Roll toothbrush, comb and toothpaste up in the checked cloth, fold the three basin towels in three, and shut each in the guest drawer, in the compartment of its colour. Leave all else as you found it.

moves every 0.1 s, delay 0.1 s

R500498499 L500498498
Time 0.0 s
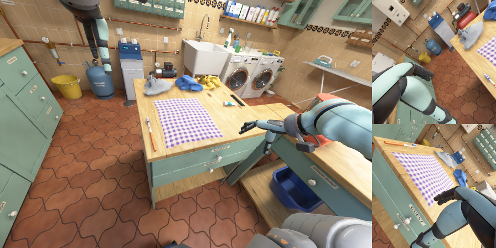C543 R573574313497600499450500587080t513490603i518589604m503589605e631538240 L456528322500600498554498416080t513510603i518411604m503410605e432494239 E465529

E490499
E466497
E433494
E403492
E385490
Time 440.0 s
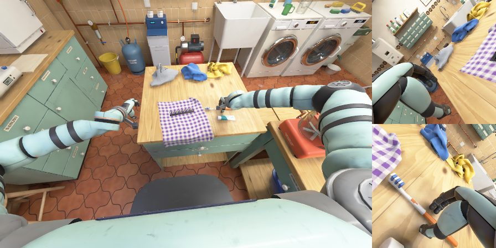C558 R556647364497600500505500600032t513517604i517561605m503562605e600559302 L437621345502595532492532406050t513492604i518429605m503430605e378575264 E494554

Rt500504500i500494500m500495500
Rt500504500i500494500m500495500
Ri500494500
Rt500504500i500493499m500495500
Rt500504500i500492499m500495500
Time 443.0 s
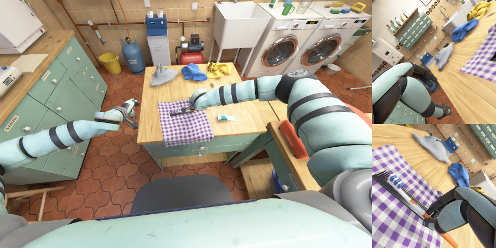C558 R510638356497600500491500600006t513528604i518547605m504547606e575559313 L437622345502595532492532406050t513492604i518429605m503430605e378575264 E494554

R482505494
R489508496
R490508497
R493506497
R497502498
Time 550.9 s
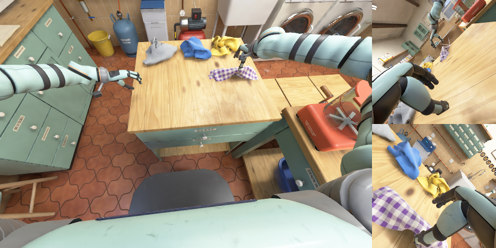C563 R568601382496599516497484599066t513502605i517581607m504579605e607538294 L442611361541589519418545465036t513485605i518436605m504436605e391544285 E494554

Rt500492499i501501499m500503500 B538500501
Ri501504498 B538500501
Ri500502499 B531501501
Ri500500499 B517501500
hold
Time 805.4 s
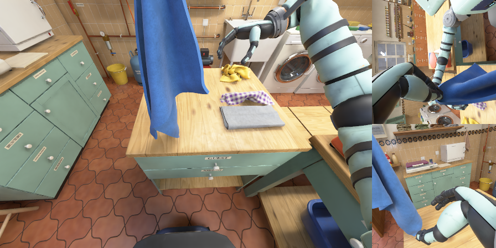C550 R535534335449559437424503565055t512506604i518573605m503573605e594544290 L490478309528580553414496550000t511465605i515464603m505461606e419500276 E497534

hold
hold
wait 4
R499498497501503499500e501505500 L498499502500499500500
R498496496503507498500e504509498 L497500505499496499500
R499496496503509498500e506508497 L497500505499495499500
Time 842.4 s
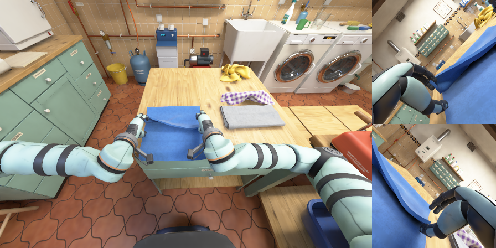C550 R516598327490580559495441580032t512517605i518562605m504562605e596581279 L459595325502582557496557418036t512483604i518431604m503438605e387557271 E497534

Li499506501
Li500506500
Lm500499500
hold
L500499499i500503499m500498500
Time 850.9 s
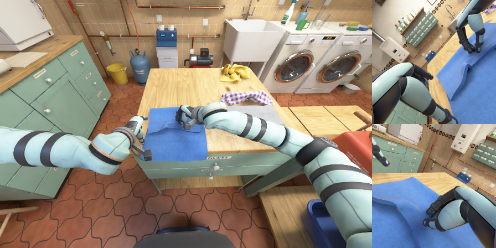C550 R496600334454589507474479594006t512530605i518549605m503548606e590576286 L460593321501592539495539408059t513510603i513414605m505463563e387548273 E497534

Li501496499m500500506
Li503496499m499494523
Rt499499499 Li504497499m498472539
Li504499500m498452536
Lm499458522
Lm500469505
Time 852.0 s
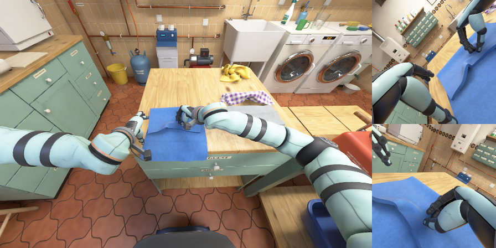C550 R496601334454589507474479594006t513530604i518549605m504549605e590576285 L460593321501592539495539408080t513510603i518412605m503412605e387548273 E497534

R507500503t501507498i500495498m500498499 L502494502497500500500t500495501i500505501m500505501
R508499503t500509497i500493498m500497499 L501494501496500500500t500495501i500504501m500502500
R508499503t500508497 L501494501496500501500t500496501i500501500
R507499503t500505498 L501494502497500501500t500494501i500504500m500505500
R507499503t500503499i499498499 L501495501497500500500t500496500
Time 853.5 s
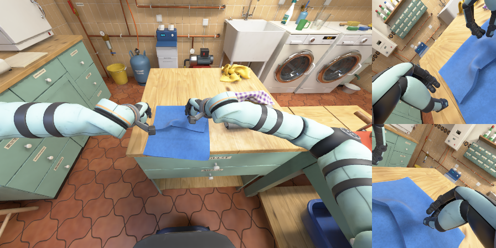C550 R507591334470594515481479596005t513531605i518549605m504549605e594567286 L463587328500598521495521402022t513479605i517444606m503445606e391540276 E497534

R508488493502507489500 L502496503499500500500t500494499
R504493496501504494500 Lt500496499i500504499m500501500
R501497498 Lt500493497i500505498m500502499
R500498499500500499500 Lt499500500i501500500m500499500
Lt500496498i500503499m500502499
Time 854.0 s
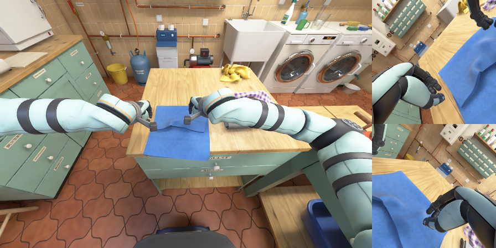C550 R509588331482597519487479597006t513530605i518549605m504549605e592562289 L463586329500598519495519402004t513468603i517453604m503450605e393540277 E497534

Lt501492497i500506498m500503499
R502501496500501499500t500496500i500504500m500503500 L502501498t501491497m500504499
R505506490499503497500 L506506497498502500500t500497500i500501500m500501500
R508510486498504496500t500496500i500504500m500504500 L508510496497503501500t500509502i500492501m500494501
R508511484497505496500t500495500i500505500m500505500 L509511495497503501500t500513503i500489502m500491502e507504506
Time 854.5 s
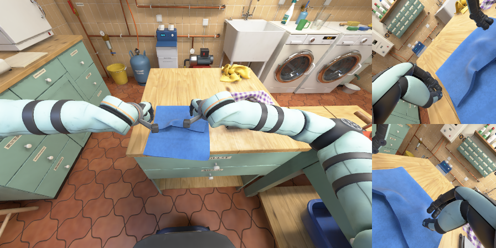C550 R511590329486597518489481598012t513527605i518552605m504551605e592562289 L465589329500598517493517402000t513464602i518455604m503453604e393540278 E497534

R508511484497505495500 L510510495497503500500t500511502i500492501m500494501
R508512484497505495500t500493500i500506500m500507500 L509510496497503500500t500511501i500491501m500492501
R507511486498505495500t500495500 L507510497497503500500i500494500
R503509492 L503509498t500505500m500495500
R500508497 L501508499
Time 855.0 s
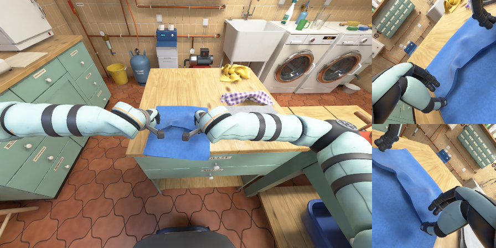C550 R515597321496599515497485599026t513520605i518558605m504559605e591563289 L469595327500599512488512401025t513479604i518442605m503441606e396543280 E497534

R499508499 L500508499
R499506499 L500507498
R500503499 L501504498
R500501499 L501502498
R500502498 L500502499
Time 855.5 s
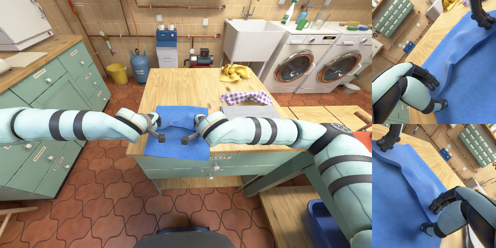C550 R514601321496599514497486599027t513519604i518559605m504560605e591566288 L469600327500599512488512401027t513480604i518441605m503440605e397546281 E497534

R500502498
L500500500
Ri499500500
Rt500498500 Lt499501500
Rm500499501
R500501500t501495501i500503501m500501501 Lt499503500i500497500m500498500
R501501501499500500500 L500499501t499504500
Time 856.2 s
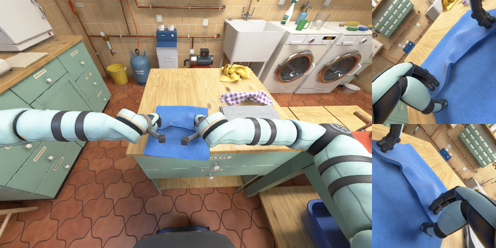C550 R514601321496599514497486599027t512520604i517559605m504560605e591566289 L469600327500599512488512401027t513481604i518441605m503440605e397547281 E497534

R503501502t501492500i500506500m499504500 L500500502t499506500i500495500m500496500
R503502502t500492500i500505500m499505500 L500500502499500500500t499506500i500495500m500496500
R503502502499500500500t499491500i500505500m499506500 L500500502t499508500i500494500m500494500
R503502503t498490501i500505500m500506500 L500500502499500500500i500495500m500495500
R503502503499500500500t497488501i500506500m500507500 L499500502t499509500i500494500m500493500
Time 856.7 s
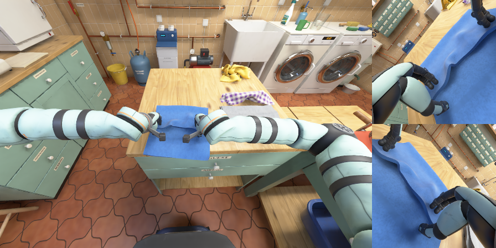C550 R515601322496599512497488599036t515516604i518565606m503564605e592566289 L469600329500599511488511401038t513486604i518434605m503435605e397547281 E497534

R504502502t497489500i500506500m500507500 L499500502499500501500
R504503502t496488500i500506500m500507500 L500500502t499510500i500494500m501494500
R504503501499500499500t496489499 L501500502499500500500
R504503501t495488499i500505499m501506500 L501499501t499510500i500494500m501495500
R504503502t494488499 L501500501499500500500m500496500
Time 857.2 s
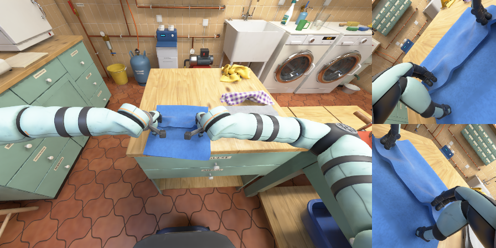C550 R517601324496599510497490599051t516509604i518572605m503572605e593565288 L469600330500600508488508401052t513492604i518427605m504428605e398547282 E497534

R505502502500500500500t493487499i500505499m501506500 Lt499510500i500498500m500495500
R505503501499500500500i500502500m500504500 L500500501i500501500
R504503501t492489499m500505500 L500500501499500500500t498509499i500499500m499495500
R504502501t491490498i500499501 L500500501i500499500
R504502501500499499500t492492499i500497501 L500500501t498501500i500502500m499500500
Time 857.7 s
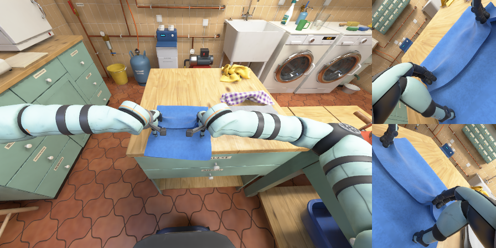C550 R518601325496600508498491600065t515500605i518576605m504578605e594565288 L470601331500600506488506401064t515500605i518425605m504422605e398546282 E497534

Rt496505500i500494500m500498500 L500500500500500501500t498491501i500506500m500504500
Rt498516500i500490500m500494500 Lt498483501i500510500m500507500
Rt499527499i500485499m500490500 Lt498479500i500512500m500507500
Rt499528498i500485499m500491500 L500500500t498485499i500509500
Rt498518498i500490499m500492500 Lt498493499m500505500
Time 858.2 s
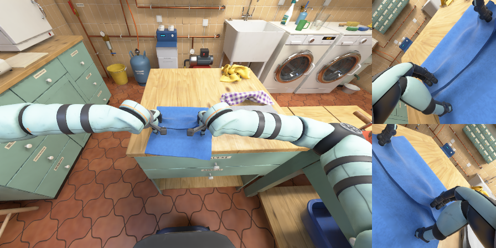C550 R518601326497600508497492600044t516512605i518565605m504573605e594564288 L469600331499600506488506401043t515487605i518434605m503428605e398546283 E497534

Rt498510498i500491499m500490499 Lt498495499i500507499m500508500
Rt498502499m500491499 Lt498498499i500505499
Rt498498500i500496500m500493500 Lt498500500
Rm500495500 Li500502500m500504500
Rt499497501
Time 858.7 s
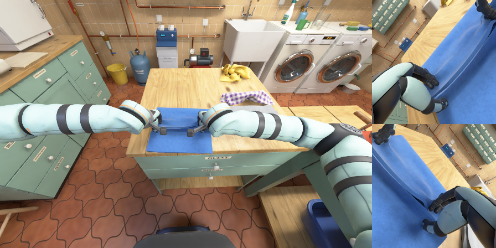C550 R519601325497600509497491600023t514524603i518556605m504563605e594564287 L469600331499600506488506401030t514481604i518440605m504437605e398546282 E497534

Rt499497501
Rt499497501
Rt498497501
Rt498497501i500500501
L500499499t499502500
R501497499m499498500 L500496499
R501494499 L500493498
R501492499m500498500 L501492498
R500489499 L500490498
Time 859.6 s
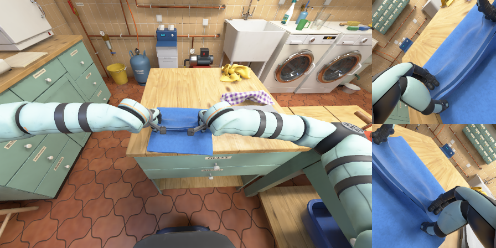C550 R519600325497600508497492600025t513520604i518556606m503560605e594564287 L469599331499600506488506401031t513483604i518441605m504438605e398545282 E497534

R500485498502499501500t500496500i500504500m500503501 L496486497502500500500t499503500i500496500m500497500
R499482497503499501500t500498500m500501501 L494482495504500499500
R499482496504499500500t500492500i500510500m500507501e501490502 L493481495504499499500t500506500i500491500m500493500
R498482496505498500500t500498500i500504500m500501500 L492481495504499500500t500502500i500496500m500498500
R499482497504498501500t500496500i500505500m500504500 L493482494504499500500
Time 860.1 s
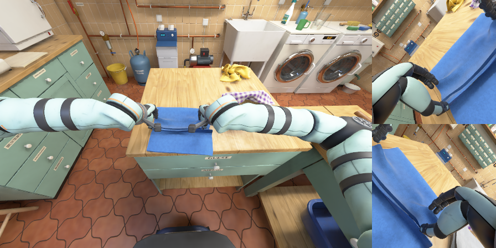C550 R518591324496599514495486599034t513516604i518562606m504563606e595559288 L467591329500599511489511401040t513487604i518435605m504434605e395541279 E497534

R500483497504499501500t500498500 L495484494504499500500e495490494
R500490497 L497490496
R500496498 L500496498
hold
hold
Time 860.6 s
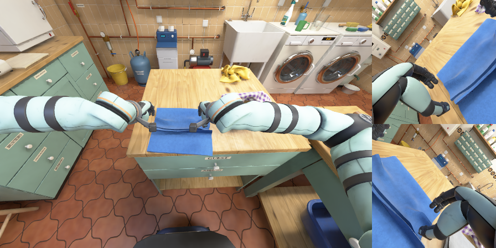C550 R518587324495598518494482598039t512513604i518565606m504566606e596557288 L465586328500599516490516402040t513487604i518434605m504434605e393538277 E497534

hold
R500499497t500501500i500499500m500499500 L501499497t500499500
R501504491501500500500t500502500i500497500m500497500 L504504493502500500500t500494500i500504500m500505500
R503510485502500500500t501507499i500495499m500497499 L507510489503500499500t500492500i500507500m500508500
R503512483503500500500t500502500i500497500m500497500 L508512487503500499500t500492500i500509500m500508500
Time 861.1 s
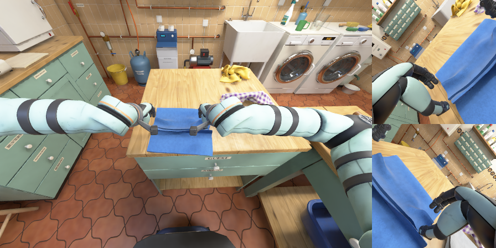C550 R519589322495598519494481598037t512514604i518564606m504564606e596557288 L466588327500598517490517402036t513485604i518436605m504436605e393539278 E497534

R502512483503500500500t500507500i500493500m500493500 L508512486503500500500t500494499i500503500m500501500
R502513483503500501500t500510500i500489500m500488500 L508513486503500500500t499500500m500501500
R502513485503500501500t500511500i500488500m500488500 L506513488502500500500t500496500i500504500m500505500
R501511491t500509500i500494500m500494500 L504511492501500500500t500492500i500510500m500511500
R500509496t500503500i500496500m500495500 L501509497t501493498i500505499m500502499
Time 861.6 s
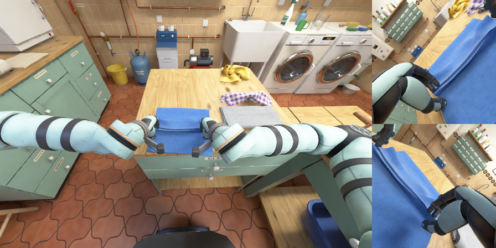C550 R519597314494597525494475597013t513526604i518551606m504552606e598563285 L470596320501597522490522403022t513478604i518443605m504443605e395545280 E497534

R499509499t500503500 L500509499t500501500i500500501m500501500
R499509499t500504499i499494499m500497499 L500509499t500498500i500502500m500503500
R500506499t500501500i500499500m500499500 L500506499t500500502m500504501
R500503498t500501500 L500503498t500498501i500505500m500505500
R500502498 L500502498t500498500i500502500m500501500
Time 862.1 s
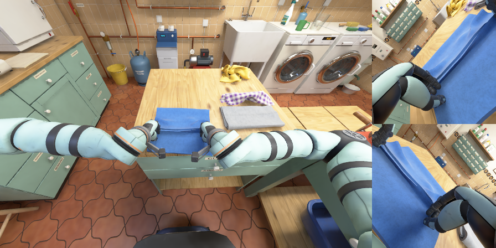C550 R519602314494597524494475597004t513531604i518547605m504548605e598567284 L470600320501597522490522403011t513473604i518449605m504450606e396549280 E497534

R500502498t500499501i500501500 L500502498t501489496i499507498m500505498
R500502496 L499502496t502481493i499513495m500507497
R499501494 L498501493t502482493m500507497
R497501493t500495502 L498499491500499500500t501490496i500507497
R497500491t500493502 L498498489t501494498i499506498m500502500e499498500
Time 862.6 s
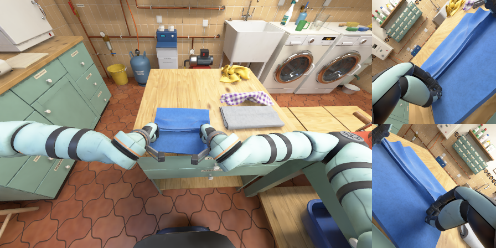C550 R519602312494597525494475597001t513535603i518548605m504549606e598568284 L469602318501597522490522403000t513461601i518455604m504457603e395551280 E497534

R497500490500499500500t500491502 L498498489t501498500i499504499m500500501e499498500
R497501491t500490502 L498498490500499500500t501500500i499503499e499500500
R497501492t500489502 L498498490t500501501i500502500
R497500492t501489502 L497498490t500502501m500499501
R497500491t501488503 L497498490500499500500t500502501i501501500
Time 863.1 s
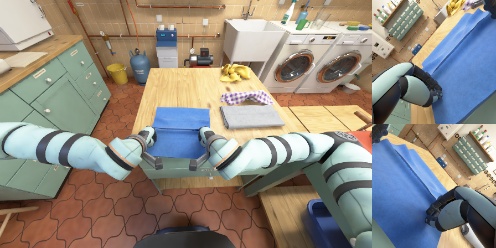C550 R517602308494597525493475597002t512534603i518548605m504549606e596570285 L468601312501597523492523403000t513464602i517455605m503457604e394549279 E497534

R496500491e495500502 L498498489t500507502i501496501m500495501
R496500491500499500500t501489503 L499499488500499500500t500507502
R497499491 L498499489t500507502
R499497494t502490502 L499497493t500506501
R500495498 L500495497t500506501
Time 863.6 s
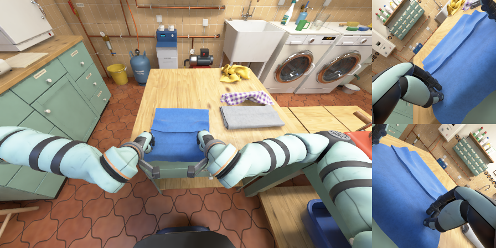C550 R516601304493597525492475596007t512529605i518548605m504549606e594570286 L466601307501597523493523403004t513468604i518451606m503452605e394550279 E497534

R501494499t502494501 L502492498t500505501e497524496
R501492499t501497500 L502490499e496556488
R499486499t500503499 L500485500t500499500e504582480
R499480499t499507499 L498480500t500497499e519587477
R500478498t499507499 L498479500e526564485
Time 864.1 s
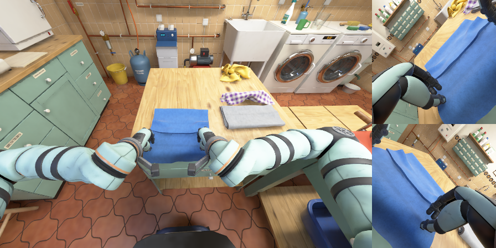C550 R516596304493597525492475596013t514523606i518548605m504549606e594567287 L467594306501598522493522403009t513473605i518451606m503451605e393571274 E497534

R500478498t499506499 L500480500e523533496
R501486499 L501487500e513513501
Le505504501
hold
hold
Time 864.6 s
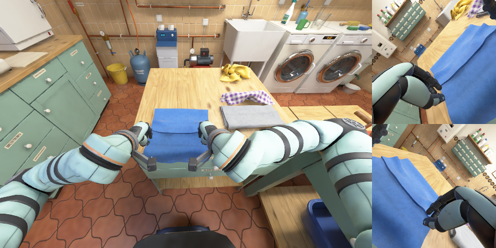C550 R516589304493597525492475596006t513530605i518548605m504549606e593561289 L466588307501597522493522403006t513470604i518451606m503451605e402588270 E497534

hold
hold
hold
hold
hold
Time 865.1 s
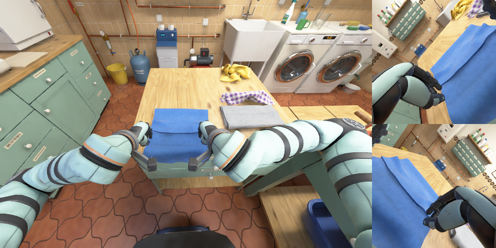C550 R516589304493597525492475596006t513530605i518548605m504549606e593561289 L466588307501597523493523403006t513470604i518451606m503451605e402588270 E497534

hold
hold
hold
hold
hold
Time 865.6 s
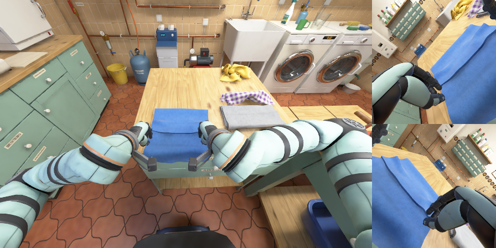C550 R516589304493597525492475596006t513530605i518548605m504549606e593561289 L466588307501597523493523403006t513470604i518451606m503451605e402588270 E497534

R500500512499500499500 L500499513
R501501526 L500500527499500500500
R503502530498500500500 L502502532498501500500
R504503530 L504502532
R504503530499501500500 L503501532499501500500
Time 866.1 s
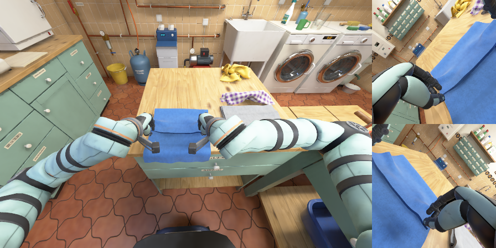C550 R517591315494597522492478597006t513530605i518548605m504549606e595562287 L467590319500598520492520402006t513470604i518451606m503451605e403588271 E497534

R504502530 L502501532
R504502530499500500500 L502501532500501500500
R504502529 L502502532499501500500
R503502528499500500500 L501503532499501500500
R503502528 L501504531
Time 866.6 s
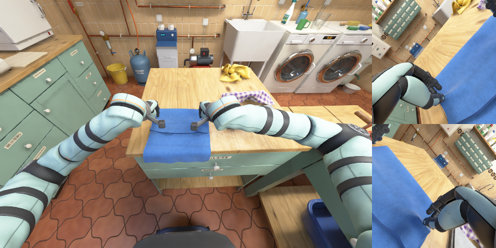C550 R520593332495598519493480598006t513530605i518548605m504549606e596564286 L469591337500599517491517402006t513470604i518451606m503451605e407585276 E497534

R502501529499501500500 L501504531500501500500
R502502527 L501503529499501500500
R501505516 L500505517
R500507504 L500506504
R499508499 L499507499
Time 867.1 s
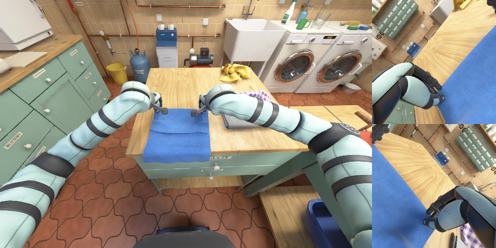C550 R521596344495598517494482598006t513530605i518548605m504549606e592564288 L469595350500599515489515402006t513470604i518451606m503451605e412583279 E497534

R499508499 L499506499
R500506499e499501499 L499505500
R500504499 L499504500
R500502499 L500503499
R500502500 L500502499
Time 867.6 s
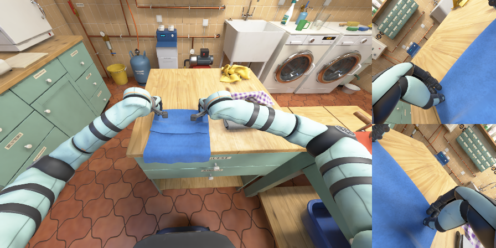C550 R521600345495598518494482598006t513530605i518548605m504549606e592567287 L469599351500599516489516402006t513470604i518451606m503452605e411585278 E497534

R499502503 L499501501
R497501506499499500500 L497500503500499500500i499501500
R496500507 L497500504m500499501
R496499508500499501500m500500499 L497500505500499500500t499500501i499501499
R496498508 L497499505
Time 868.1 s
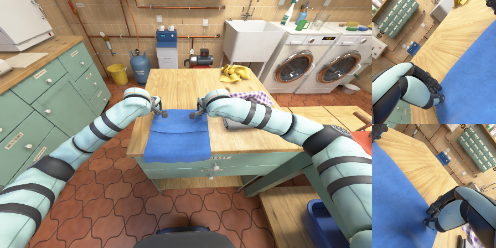C550 R519601348495598517493483598006t512530605i518548605m504549606e591567289 L468600353500599516490516402006t513470604i517452606m503451605e411585278 E497534

R497499507501499500500 L497498504500499500500
R497499507 L497498504
R497499507500499500500 L498499504500499500500t500499500i501499501
R497500507500499500500m500500501 L497499503
R497500505500499500500 L497498503501499500500
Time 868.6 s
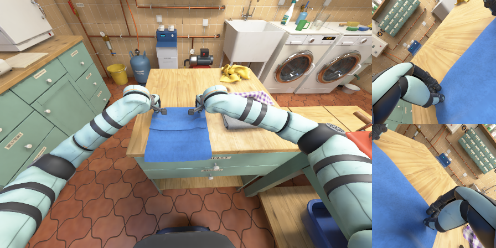C550 R518601352494598517491482598006t512530605i518548605m504549605e588567290 L466600355500599515492515401006t513470605i517451605m503451606e412584279 E497534

R497497503 L498496502
R498493501 L499493500
R500491499 L499491499t499500499
R501489498 L500490499
R500485498 L501486499t500501500
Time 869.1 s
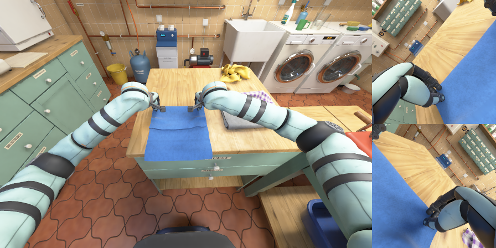C550 R517598353494598517490482598006t512530605i518548605m504549606e587566290 L465597356499599516493516402005t513469605i518451606m503451606e412583279 E497534

R499482498 L501482498
R500481499 L500481498
R500482499 L500482499
R501488499 L500488499
hold
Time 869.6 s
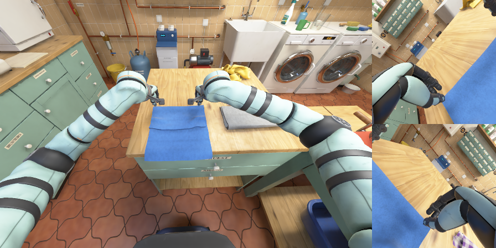C550 R517590353494598517490482598006t512530605i518548605m504549606e587562291 L466589356500599516493516402007t513470605i518451606m503451606e412579282 E497534

hold
hold
B495499500
B483497499
L501496496500500500500 B470494499
R501494493 B462493499
